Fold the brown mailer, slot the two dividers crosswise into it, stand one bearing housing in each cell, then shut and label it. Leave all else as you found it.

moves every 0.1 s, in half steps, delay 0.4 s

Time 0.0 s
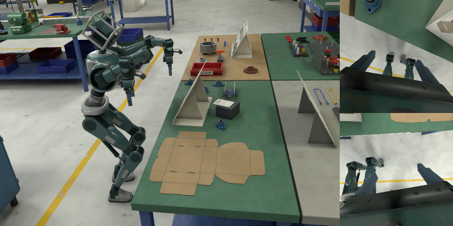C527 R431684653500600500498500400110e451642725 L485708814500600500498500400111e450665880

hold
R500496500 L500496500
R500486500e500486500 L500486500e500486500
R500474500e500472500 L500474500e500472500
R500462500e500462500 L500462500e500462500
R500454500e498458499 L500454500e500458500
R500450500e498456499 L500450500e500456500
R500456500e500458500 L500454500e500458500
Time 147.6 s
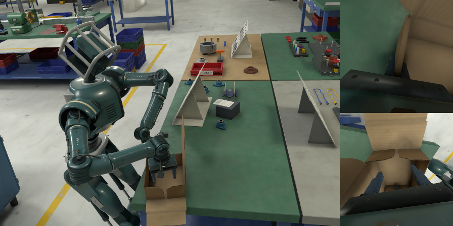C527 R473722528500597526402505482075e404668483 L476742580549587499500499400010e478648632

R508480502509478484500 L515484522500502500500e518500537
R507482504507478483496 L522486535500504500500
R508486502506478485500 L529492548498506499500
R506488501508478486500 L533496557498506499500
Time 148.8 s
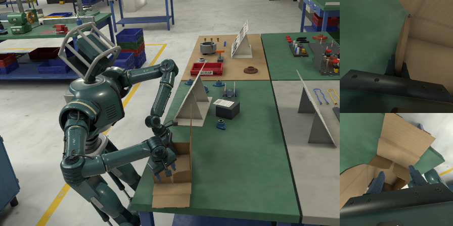C527 R476716528511591539419531450066e399667482 L490739603550587495491499400010e486643658

R508512490506478485500 L538504560493506501500e470540609
R507514492508478486500 L534506555490506501500e464532599
R507516492508478486500 L528508545486504501500e463526580
R507518492506478485500 L521508532483502502500e463528567
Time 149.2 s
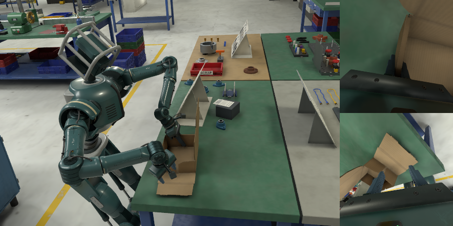C527 R477716527515588546433543439066e397667482 L500739621549587491484498401010e487649686

R506520497506478485500 L511508517482502504500e468524553
R508520502506478485500 L505506507482500504500
R510516508506478485500 L504502502482500504500
R508514514508478486500 L500504500482500504500
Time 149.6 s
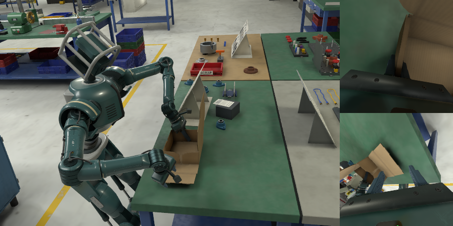C527 R479719525516583553449553432066e397669482 L507741633547586482480491402010e479656708

R512508520508478486500 L500502500483500502500
R513504523506480485500 L500504500486500501500
R509504516503488490500 Le489516512
hold
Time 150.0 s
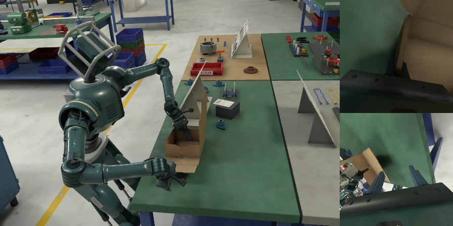C527 R481723525515579560468561428066e399671482 L509742635544585471480478405010e473660717

hold
hold
R506510519
R510520540
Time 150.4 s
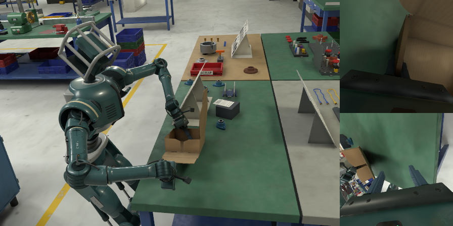C527 R483725529514574565485567427066e402674483 L509742635542582463480468407010e470662720

R511518551
R511506550
R509480537
R506454526
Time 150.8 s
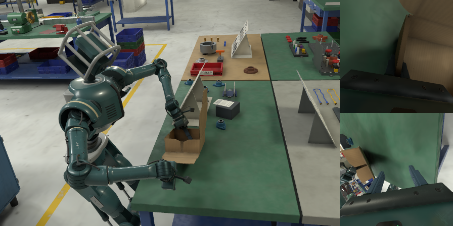C527 R484726531514574565485567427066e402674484 L509742635543582463480468407010e470662721

R505438523
R506438526
R508444532
R507454533
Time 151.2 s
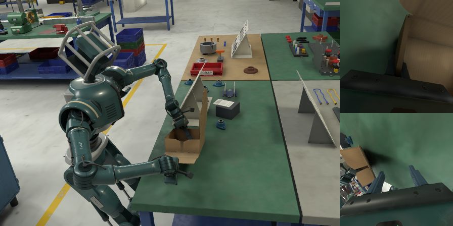C527 R486727541514575565484567427066e406676485 L509742635542583463480468407010e470662721

R504474523
hold
hold
hold
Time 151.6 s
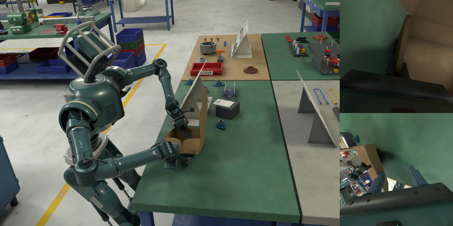C527 R487713547514575565484567427066e409673485 L509742635542582462480467408010e470662721

R503492511 L500504500505498498500
R506484522 L501504498509498496500
R507486529500498500500 L501504498512498495500
R509494530 L501502498515500494500
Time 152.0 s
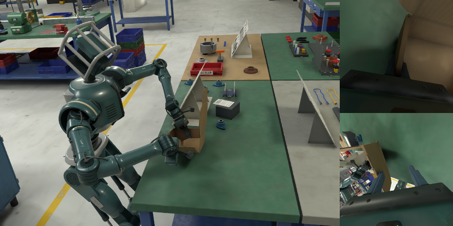C527 R487710549514575565484567427066e410672486 L509742635542582462480467408010e470662721

R509504530 L500504500516500495500
R508510532e518500508 L500504500519500494500
R508516536e518502508 L500504500519500494500
R508518536 L501504498517500494500
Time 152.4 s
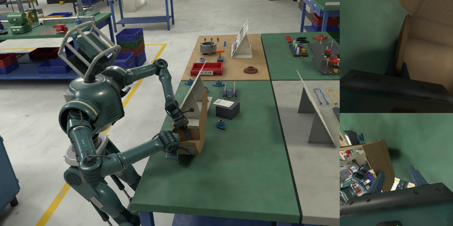C527 R489708554514575565485567427066e413672487 L509742635544583466480473406010e471662719

R507522541 L501504498517500494500
R508524543 L501504498517500494500
R509524542 L501506498515500494500
R508522536 L502508501512500495500
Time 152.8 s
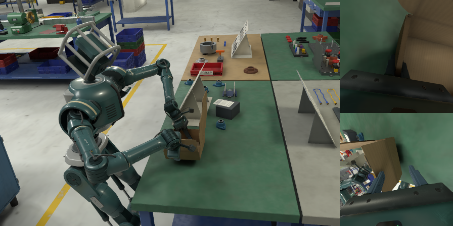C527 R490710561514575565485567427066e417673488 L509742634545586477479485403010e475661715

R504514523 L502508501509498496500
R502504508
hold
hold
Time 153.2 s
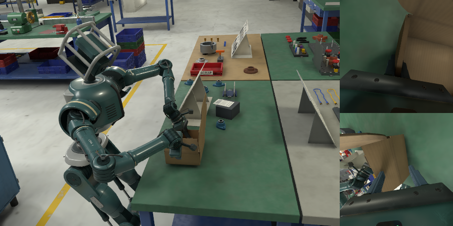C527 R492715570514575565485567427066e423675492 L509742634547587486479496402010e478660709

hold
hold
hold
R503500499
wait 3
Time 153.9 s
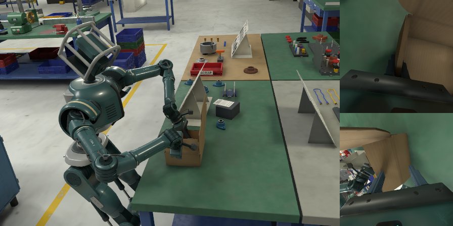C527 R492716572514575565485567427066e424676493 L509742634548587488479498402010e479660707

R506510519497500501505
R509518537
R509522542495500502500
R508524534492500502500
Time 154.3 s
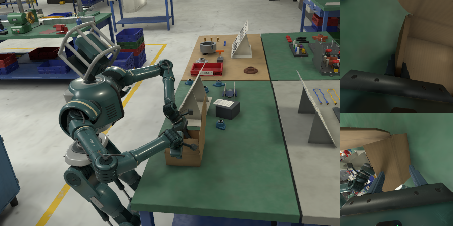C527 R493716572514575565485567427066e424676493 L509742634548587488479498402010e479660707

R507524529487500502500
R504524523482500504500
R502522517477500505500e538478526
R501520514471500507500 Le503500495
